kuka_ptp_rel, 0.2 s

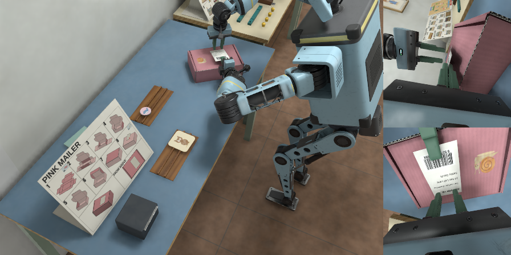R joints 128 -1 -119 64 -68 71 -76, 580 3 914, 4 -4 -100, 72 70 0, 28. L joints 94 49 -107 117 -51 -31 -151, 517 67 901, 68 -72 -14, -10 10 -99, 0. Torso joints 419. Base. Camera -68 1337 2041, 33 -55 -77, -86 -52 0

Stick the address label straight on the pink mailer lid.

R: PTP_REL {A1 -0.52, A2 -0.24, A3 -0.11, A4 -0.48, A5 -0.23, A6 -0.22, A7 -0.11}
L: PTP_REL {A1 -0.45, A2 -0.03, A3 0.12, A4 -0.27, A5 -0.63, A6 0.03, A7 0.32}
L: GRIP(0.0)
